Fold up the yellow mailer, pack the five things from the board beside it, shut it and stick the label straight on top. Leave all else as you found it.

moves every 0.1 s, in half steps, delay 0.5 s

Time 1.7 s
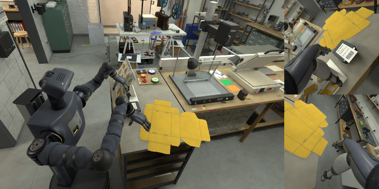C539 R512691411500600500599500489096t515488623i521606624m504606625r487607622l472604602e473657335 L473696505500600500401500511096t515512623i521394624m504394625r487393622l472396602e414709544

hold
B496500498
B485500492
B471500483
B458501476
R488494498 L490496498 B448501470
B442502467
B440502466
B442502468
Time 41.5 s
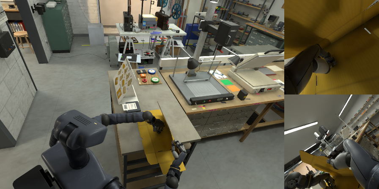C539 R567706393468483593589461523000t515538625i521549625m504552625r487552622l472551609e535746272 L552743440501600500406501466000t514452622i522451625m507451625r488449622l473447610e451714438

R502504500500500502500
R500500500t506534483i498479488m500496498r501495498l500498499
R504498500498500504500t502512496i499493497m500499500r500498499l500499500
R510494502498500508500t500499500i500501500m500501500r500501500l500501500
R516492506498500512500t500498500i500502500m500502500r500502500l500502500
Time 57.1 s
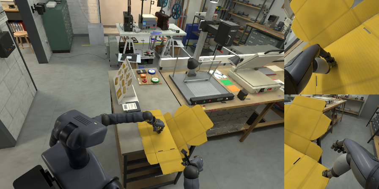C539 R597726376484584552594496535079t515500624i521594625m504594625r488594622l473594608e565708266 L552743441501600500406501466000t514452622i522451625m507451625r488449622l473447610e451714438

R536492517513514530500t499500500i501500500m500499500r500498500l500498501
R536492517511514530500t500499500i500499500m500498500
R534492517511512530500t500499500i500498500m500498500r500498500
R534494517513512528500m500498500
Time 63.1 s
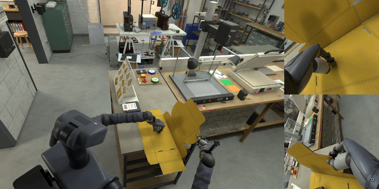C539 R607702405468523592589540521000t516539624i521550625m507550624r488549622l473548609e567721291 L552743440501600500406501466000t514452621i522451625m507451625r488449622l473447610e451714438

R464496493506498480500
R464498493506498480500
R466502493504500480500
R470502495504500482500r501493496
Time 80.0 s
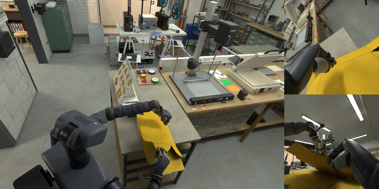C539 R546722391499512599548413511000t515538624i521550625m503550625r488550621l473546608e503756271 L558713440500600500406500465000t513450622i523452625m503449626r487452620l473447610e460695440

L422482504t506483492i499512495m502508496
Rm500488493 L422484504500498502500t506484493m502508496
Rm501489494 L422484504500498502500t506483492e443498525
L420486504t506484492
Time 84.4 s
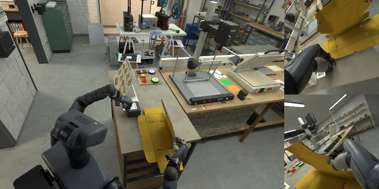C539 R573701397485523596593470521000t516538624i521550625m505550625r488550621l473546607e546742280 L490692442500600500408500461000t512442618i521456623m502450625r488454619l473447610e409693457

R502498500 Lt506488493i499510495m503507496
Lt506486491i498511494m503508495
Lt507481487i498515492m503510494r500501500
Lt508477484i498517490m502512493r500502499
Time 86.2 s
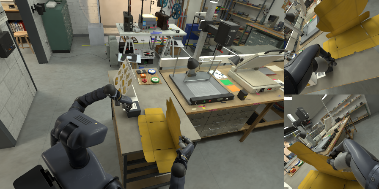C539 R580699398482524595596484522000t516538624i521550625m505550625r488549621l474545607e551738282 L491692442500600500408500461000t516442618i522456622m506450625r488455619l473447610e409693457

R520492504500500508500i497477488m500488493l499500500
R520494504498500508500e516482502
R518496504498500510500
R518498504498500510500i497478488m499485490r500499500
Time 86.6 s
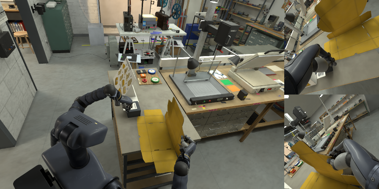C539 R584698399481525595597489522000t516539623i521551626m505550625r488548621l474545608e554735283 L491692442500600500408500461000t516442618i522456622m506450625r488455619l473447610e409693457

R518498504498500510500
R520500504498500510500m499487491r500498499
R520500504498500510500t504540476i497476488m501491495r500497499l500502501
R516500504498500510500
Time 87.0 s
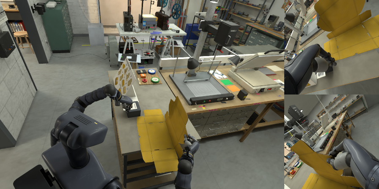C539 R588696400480525595597496522000t517539623i522551626m507550625r489548621l474546608e557732284 L491692442500600500408500461000t516442618i522456622m506450625r488455619l473447610e409693457

R514500504498500510500
R512500504498500508500t503539476m501489494r501496498
R508500502500500506500
R504498500m500488492
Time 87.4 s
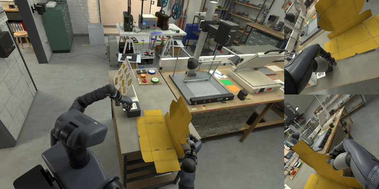C539 R593696401478525594597504522000t517540623i521552626m504550625r488548621l473547609e559730286 L491692442500600500408500461000t516442618i522456622m506450625r488455619l473447610e409693457

Rm499485490
R500498500m499486491r500497499
Rm500489494
Ri497476487m501491495 L502502500
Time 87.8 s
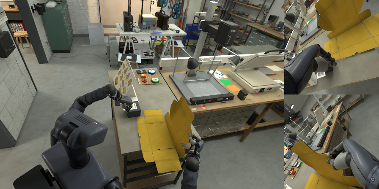C539 R595697402476524594597509522000t517539623i522551626m507550625r488548621l474548609e560729288 L491692443500600500408500461000t516442618i522456622m506450625r488455619l473447610e409693457

Rm500488493r501496498 L514508500
Rm499485491 L526516499500502500500
Rm500488493 L540522499
Rm501491495 L552528501500504500500
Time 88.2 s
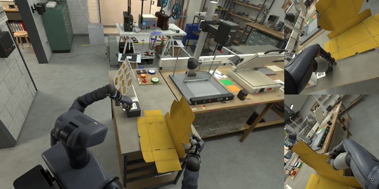C539 R595696402477524594597509522000t516539623i522551626m505550624r488548621l474548609e560729288 L491692442500600500408500461000t516442618i522456622m506450625r488455619l473447610e409693457

L560532501
Rm500489494r500497499 L564536501502504500500
Rm501491495 L566536500502506498500
Ri497475487m502492496 L564538501500506498500
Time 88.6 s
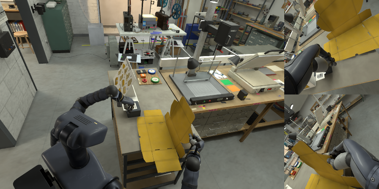C539 R595696402477524594597509522000t516539623i521551626m504550624r488548621l474548609e560729288 L496695443500600500408500462000t516442618i522456622m506450625r488455619l473447610e413694456

Rm502493497r501495498 L562538501500504500500
L562538501500504500500
Rt503539477m501490495 L564538501500504498500
L566540500500504498500
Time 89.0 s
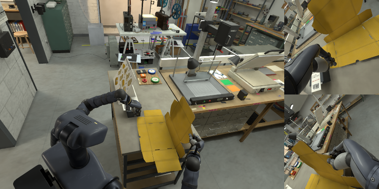C539 R595696402477524594597509522000t516539623i521551626m502550625r488548622l474548609e560729288 L511704443500600500406500466000t516442618i522456622m506450625r488455619l473447610e422697455

Rm502491495 L566540500502504498500
Rm502493496 L564538499502504498500
L564538501500504500500
Rm501490495 L566540502500506500500
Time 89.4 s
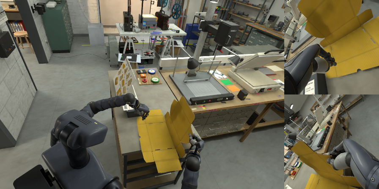C539 R595696402477524594597509522000t516539623i521551626m503550625r488548622l474548609e560729288 L524711443499600499405499468000t516442618i522456622m506450625r488455619l473447610e432701452

L566540500
Rt502539477m502492496 L564538501500504498500
L560540501500504498500
L554544501
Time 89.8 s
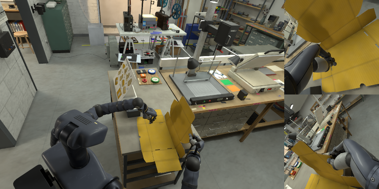C539 R595696402477524594597509522000t516539623i521551626m503550625r488548622l474548609e560729288 L538720443499600500404499472000t516442618i522456622m506450625r488455619l473447610e442703448

Rm501490494 L544548499502502498500
L532548499
L522542499
Rm503493497 L514532500
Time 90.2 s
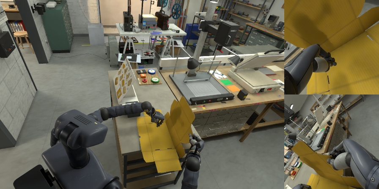C539 R595696402477524594597509522000t516539623i521551626m504550625r488548622l474548609e560729288 L552729443499600499403499475000t516442618i522456622m506450625r488455619l473447610e452704442

L508522500
Rm502492496 L502518500
Rm501489494 L500514500
L498512500
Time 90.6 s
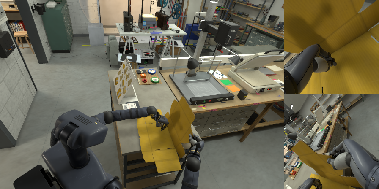C539 R595696402477524594597509522000t516539623i521551626m502549625r488548622l474548609e560729288 L560739443500600500403500476000t516442618i522456622m506450625r488455619l473447610e458707437

L498512500
hold
L496512500
hold
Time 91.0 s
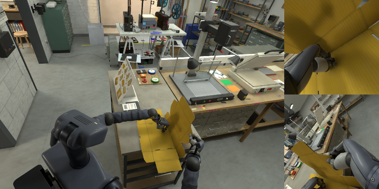C539 R595697402476524594597509522000t516539623i521551626m503550625r488548622l474548609e560729288 L561742443500600500403501476000t516442618i522456622m506451624r488455619l473447610e458708436

hold
R500498500500500500500t500521491i498487494m501495497r500497499
Rt501500500i500499500m500499500r500499500
Rt500499500i501502500m500502500r500502500l500502500
Rt500498500i501503500m500503500r500503500l500503500
Rt501498499i501507501m500504500r500505500l499504500
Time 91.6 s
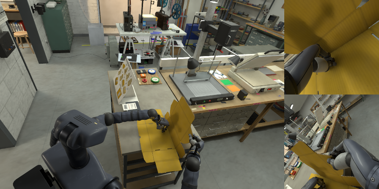C539 R595697402477524594597509522000t516539624i521551626m503550625r488548622l474548609e560729288 L561742443501600501403501476000t516442618i522456622m506451624r488455619l473447610e458708436

R500500504t501495500i500506499m500509500r501508500l499510501
Ri500512499r500508499l499512501
Rt500498501i500507499r500507500l500509500
Rt499502500i500504500
Ri500499500
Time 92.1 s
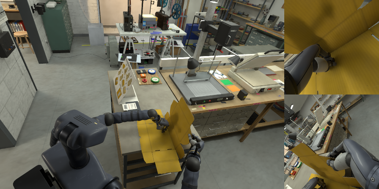C539 R595696402477524594597509522004t515534624i521553626m503554625r488552622l473551609e560729288 L561743443500600501403500476000t516442618i522456622m506450624r488455619l473447610e458709436

R504502500498500502500t500493500i500508500m501509500r500510500l500509500
R510502502498500506500t500489500i500511500m501512500l499512500
R518504504498500512500t500493500i500506500m500507500l499507500
R528508507496500518500t500490500i500509500m500510500r500510500l500510500
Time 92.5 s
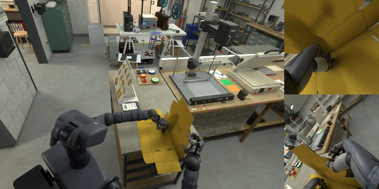C539 R595696402477524594597509522015t515532624i521562626m503560625r488560622l473562609e560729288 L561743443500600500403500476000t516442618i522456622m506450624r488455619l473447610e458709436

R536510509495500522500t500495500i500505500m500505500r500506500l500506500
R544510509493500524500t500487500i500512500m500512500r500512500l500512500
R546512507493500526500t500495500i500504500m500504500r500504500l500504500
R542516507495500526500t500489500i500510500m500510500r500510500l500509499
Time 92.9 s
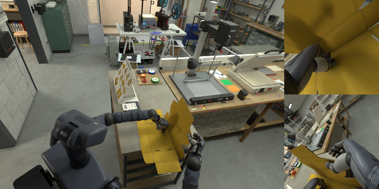C539 R597697402475524594597514522031t515524624i521570626m504570625r488569622l472572609e561728289 L561743443500600500403500476000t516442618i522456622m506450624r488455619l473447610e458709436

R538520509495502526500t500496500i500504500m500504500r500505500l500504500
R536520509495502524500t500489500i500512500m500511500r500512500l500509498
R530518507494500520500t501484500i500517500m500516500r500517500l500511496
R526514505494500516500t501482498i500517499m500519500r500519499l500513495
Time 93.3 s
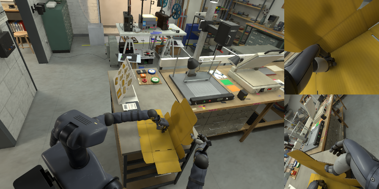C539 R606699404471523593592532521053t515513624i521580626m504581625r488580622l472583610e565724294 L561743443500600501403500476000t516442618i522456622m506450624r488455619l473447610e458709436

R518510504496500512500i500511498l500510495
Rl500506497
Rt500498500
hold
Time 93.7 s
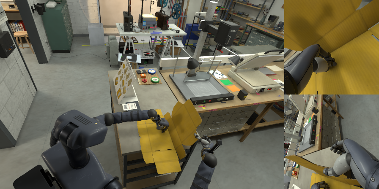C539 R613703406467521592585549520079t515500625i521595626m504593626r488594622l472593607e567722299 L561743443500600500403500476000t516442618i522456622m506450624r488455619l473447610e458709436

Rm500501500
hold
R502498496
R504494484
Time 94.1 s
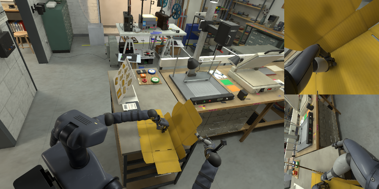C539 R615704406466521592582553519096t515488623i521605624m504606626r488606621l472604603e567721301 L561743443500600500403500476000t516442618i522456622m506450624r488455619l473447610e458709436

R503488470
R503484460
R501488456498498496500t500501500m500499500
R495496458492496490500
R485502464488494484500t500502501i500498501m500498500r500498500l500499501
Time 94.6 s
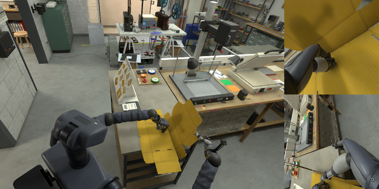C539 R616704405466521592582553519096t515488623i521605624m504606626r488606621l472604602e567721300 L561743443500600500403500476000t516442618i522456622m506450624r488455619l473447610e458709436

R479510470485492478500
R475516475483492476500t500502501i500498501m500497500r500497500l500498501
R471518475481490476500
R471520475479490474500t500504501i500499500m500501500r500498500l500498501
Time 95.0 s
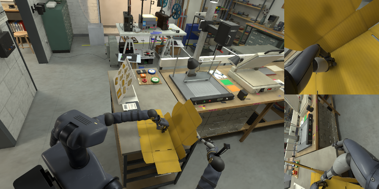C539 R616702395466524591584551518096t515489623i521605624m504606626r488606621l472604602e568719293 L561743443500600500403500476000t516442618i522456622m506450624r488455619l473447610e458709436

R473518475481490474500t500510502i500496501m500499500
R473518475481490474500t500502501i499500500m500499500r500498500l500498501
R471520477481490476500t500512502i500498500m500495500e497480460
R471520477481490476500t500498499i500504499m500497500r500497500l499502499
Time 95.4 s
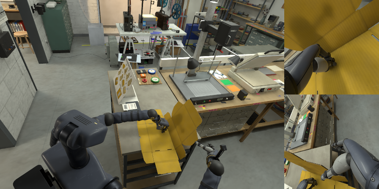C539 R611705390466538586590540518096t515490624i521603625m504603625r488603621l473602603e567718284 L561743443500600500403500476000t516442618i522456622m506450624r488455619l473447610e458709436

R471520477481490474500i500500499m500500499l499500500
R469520477481490474500t500507500i500496501m500497500r500497500l500497501
R471520477481490476500t500499499i500499499l500501500
R471520477481490476500t500501500i500501499m500498500r500497500l500497502
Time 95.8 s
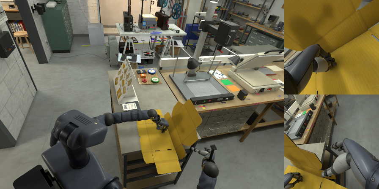C539 R605710383470558575595523520087t515498626i521598627m504601625r488601621l473600604e566715276 L561743443500600500403500476000t516442618i522456622m506450624r488455619l473447610e458709436

R471520477481492474500t500510500i500495500m500496500
R471522479481492476500t500500499i500499500m500497500r500498500l500501500
R472526483483492478500t500505500i500497500l500498501
R476534493488494484500t500493499i500500499
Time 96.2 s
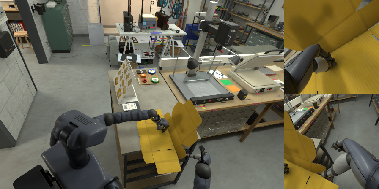C539 R600714378476571566597509524081t515502625i521596627m504599625r488598621l472599605e565711268 L561743443500600500403500476000t516442618i522456622m506450624r488455619l473447610e458709436

R482544506492496492500
R486550516
R490550520
R492542518
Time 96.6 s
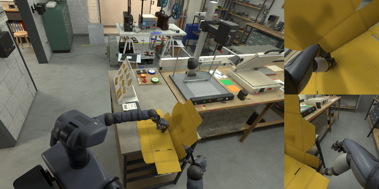C539 R594720373487583554595496530075t515504625i521594626m504595625r488596621l472598606e563707262 L561743443500600500403500476000t516442618i522456622m506450624r488455619l473447610e458709436

R492532514
R494522508500500498500
hold
hold
